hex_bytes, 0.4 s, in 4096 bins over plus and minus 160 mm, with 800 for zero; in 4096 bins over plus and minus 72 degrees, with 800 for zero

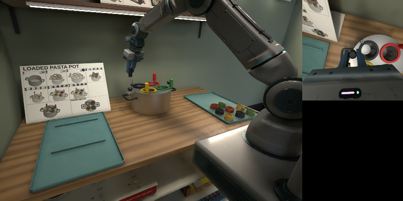R -114 186 900, -26 93 26, 70 0 72, 21. Base. Camera 1308, 1 38 93, 100 -2 0

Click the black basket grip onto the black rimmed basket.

9349C296B7DE805866FFF800800800
